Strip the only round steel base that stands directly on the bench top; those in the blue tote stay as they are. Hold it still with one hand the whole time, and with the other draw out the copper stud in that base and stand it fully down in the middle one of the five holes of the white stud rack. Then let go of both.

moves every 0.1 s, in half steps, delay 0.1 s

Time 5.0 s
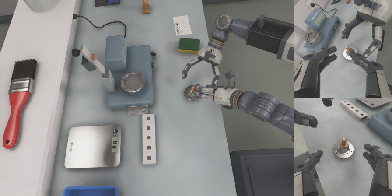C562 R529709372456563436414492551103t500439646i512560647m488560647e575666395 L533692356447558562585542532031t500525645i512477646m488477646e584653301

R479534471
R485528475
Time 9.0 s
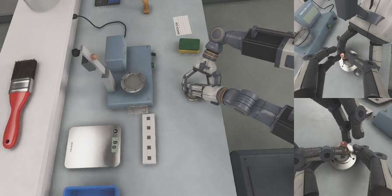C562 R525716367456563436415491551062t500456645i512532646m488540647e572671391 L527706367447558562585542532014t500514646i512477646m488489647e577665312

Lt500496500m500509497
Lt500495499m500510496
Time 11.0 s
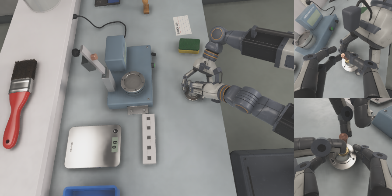C562 R525716367456563436415491551062t500456645i512532646m488540647e572671391 L526700366446558561584542534012t500513646i512477646m488492647e576659311

L444478442500488500500
L435484432500486500500
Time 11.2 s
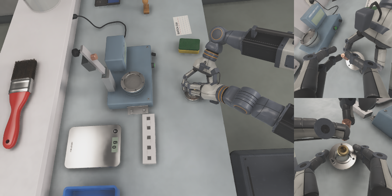C562 R525716367456563436415491551062t500456645i512532646m488540647e572671391 L521698361445559559583542537012t500513646i512477646m488492647e573657308

L432490427500484500500
L430496427499484502500
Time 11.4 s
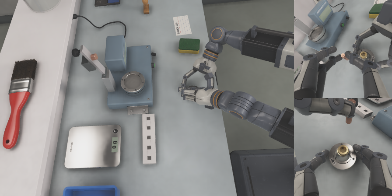C562 R525716367456563436415491551062t500456645i512532646m488540647e572671391 L514697354442559556581542540012t500513646i512477646m488492647e568657304

L428498426499484502500
L428502426500484500500
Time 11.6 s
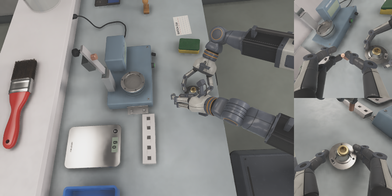C562 R525716367456563436415491551062t500456645i512532646m488540647e572671391 L505697345438558552578542546012t500513646i512477646m488492647e564657299

L429504424500484500500
L431508425500484500500
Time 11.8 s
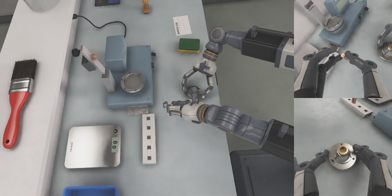C562 R525716367456563436415491551062t500456645i512532646m488540647e572671391 L499697339436559550576542549012t500513645i512477646m488492647e558657295

L432512427499484502500
L436518435499484502500
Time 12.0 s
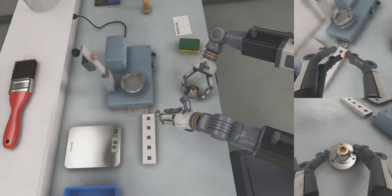C562 R525716367456563436415491551062t500456645i512532646m488540647e572671391 L492698332433559546574542553012t500513645i512477646m488492647e553659291

L444522442499486502500
L457524454500488500500
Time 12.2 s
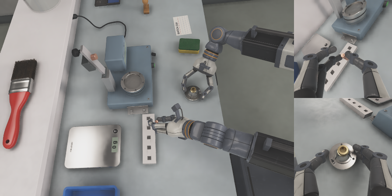C562 R525716367456563437415491551062t500456645i512532646m488540647e572671391 L485701326431558542570542557012t500513645i512477646m488492647e549661288

L470528466500490500500
L484528483
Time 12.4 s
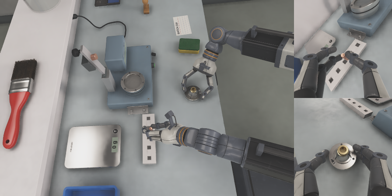C562 R525716367456563437415491551062t500456645i512532646m488540647e572671391 L480704321429558539568542560012t500513645i512477646m488492647e546663287

L494522492500496500500
L501510496
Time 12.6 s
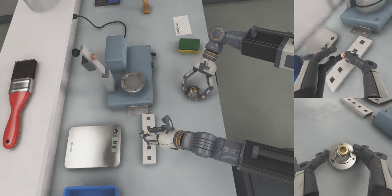C562 R525716367456563437414491551062t500456645i512532646m488540647e572671391 L479707320428558538567542561012t500513645i512477646m488492647e546666287

L502502499
hold
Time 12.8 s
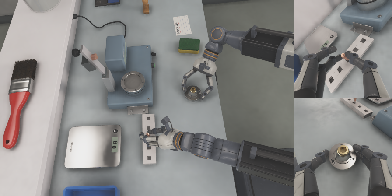C562 R525716367456563436414491551062t500456645i512532646m488540647e572671391 L479708320428558538567542561012t500513645i512477646m488492647e546666287

Rt500502500
hold
L501498498
L499502496
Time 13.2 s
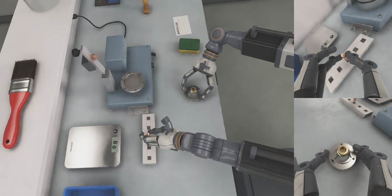C562 R525716367456563436414491551063t500456646i512532646m488540647e572671391 L479708320428558538567542561012t500513645i512477646m488492647e546666287

Rt500503500 L499504496
hold
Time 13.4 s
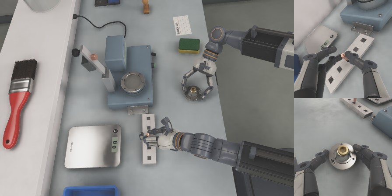C562 R525716367456563436414491551063t500456646i512532646m488540647e572671391 L479708319428559538567542561012t500513645i512477646m488492647e545667286

hold
L502498499
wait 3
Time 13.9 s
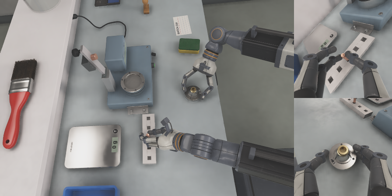C562 R525716367456563436414491551063t500456646i512532646m488540647e572671391 L479709319428558538567542561012t500513645i512477646m488492647e545667286

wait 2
L502498499
L502502499
L502504499
L500502500
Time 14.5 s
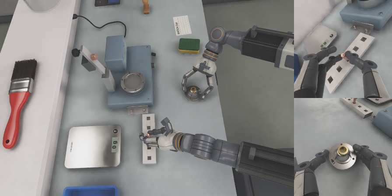C562 R525716367456563436414491551063t500456646i512532646m488540647e572671391 L479710319428558538567542561012t500513645i512477646m488492647e545668286

L500500500
hold
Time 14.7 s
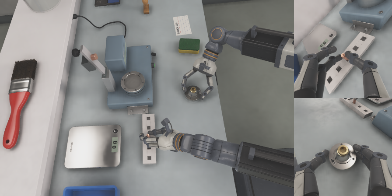C562 R525716367456563436414491551063t500456646i512532646m488540647e572671391 L479710319428558538567542561012t500513645i512477646m488492647e545668287

hold
hold
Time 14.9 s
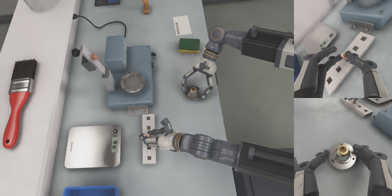C562 R525716367456563436414491551063t500456646i512532646m488540647e572671391 L479710319428558538567542561012t500513645i512477646m488492647e545668287

L502500499
L503504497
L503506497
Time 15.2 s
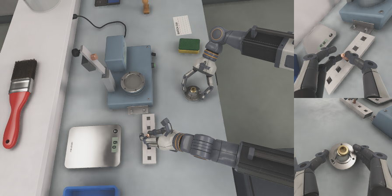C562 R525716367456563436414491551063t500456646i512532646m488540647e572671391 L479711319428558538567542561012t500513645i512477646m488492647e545669287

L502506499
hold
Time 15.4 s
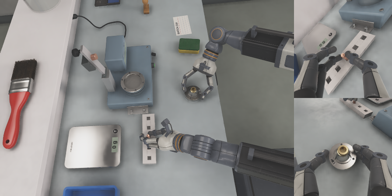C562 R525716367456563436414491551063t500456646i512532646m488540647e572671391 L479712319428558538567542561012t500513645i512477646m488492647e545669286

hold
hold
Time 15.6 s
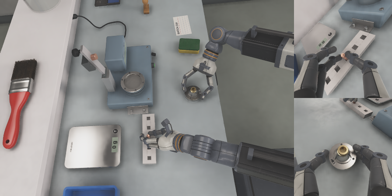C562 R525716367456563436414491551063t500456646i512532646m488540647e572671391 L479712319428558538567542561012t500513645i512477646m488492647e545670287

Rt500501500m500496500 Lt500499500m500500499
Rt500499500m500499500 Lt500501500m500501500
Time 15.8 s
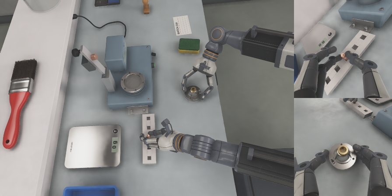C562 R525716367456563436414491551063t500456646i512532646m488540647e572671391 L479712319428558538567542561013t500514646i512477646m488491647e545670287

Rt500498500i500502500m500502500 Lt500501500i500498500m500499500
Rt500497500i500503500m500503500 Lt500503500i500497500m500498500
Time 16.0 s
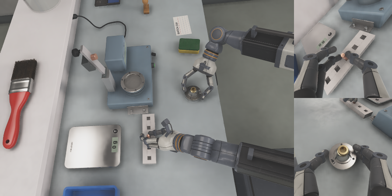C562 R525716367456563436414491551065t500455646i512532646m488541647e572671391 L479712319428558538567542561015t500515646i512476646m488490647e545670287

Rt500496500i500505500m500504500 Lt500504500i500495500m500497500
Rt500492500i500513500m500507500 Lt500510499i500492500m500488499
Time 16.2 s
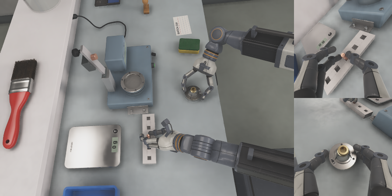C562 R525716367456563436414491551070t500452646i512535646m488544647e572671391 L479712319428558538567542561020t500517646i512473646m488489647e545670287

Rt500485500i500523501m500515500 Lt500514499i500488500m500481499
Rt500489500 Lt500511500i500492500m500484500
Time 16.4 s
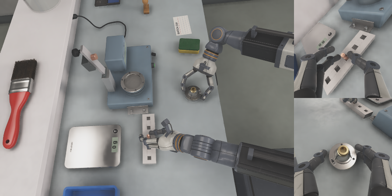C562 R525716367456563436414491551082t500447646i512544647m488549647e572671391 L479712319428558538567542561032t500524645i512469646m488481646e545670287

Rt500495500 Li500497500
Ri500505499m500503499 Li500503500m500496500
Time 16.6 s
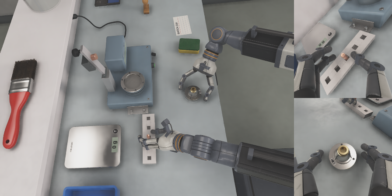C562 R525716367456563436414491551098t500441646i512556647m488557647e572671391 L479712319428558538567542561044t500529645i512465646m488472647e545670287

Lt500501500i500506500
hold
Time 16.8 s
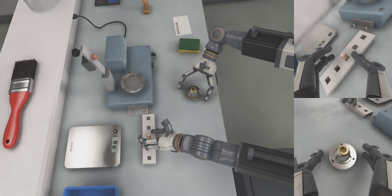C562 R525716367456563436414491551098t500442646i512557647m488557647e572671391 L479712319428558538567542561043t500529646i512467646m488471647e545670287

Ri500501500 Lt500501500
hold
R503492503 L506494495t500501500
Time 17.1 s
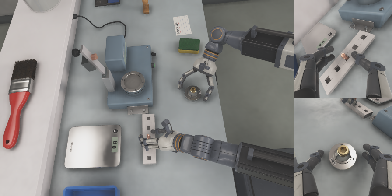C562 R525716367456563436414491551098t500442646i512557647m488557647e572671391 L479712319428558538567542561042t500530645i512470646m488471647e545670287

R509484511 L515486492
R517472520 L525474485
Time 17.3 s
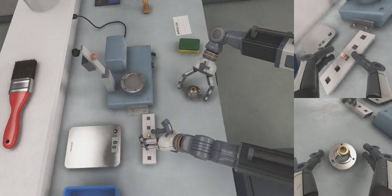C562 R525715368456563436414491551098t500442646i512558647m488557647e572670391 L480711319428558538567542561042t500530645i512470646m488471647e546669286

R523460528 L537462482
R527446535 L544450478
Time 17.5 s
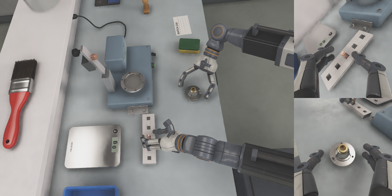C562 R527711371456563437414491551098t500442646i512558647m488557647e574668394 L483708317428559538567542561043t500530645i512470646m488471647e550666284

R529432542 L550436473
R531424543 L552428472
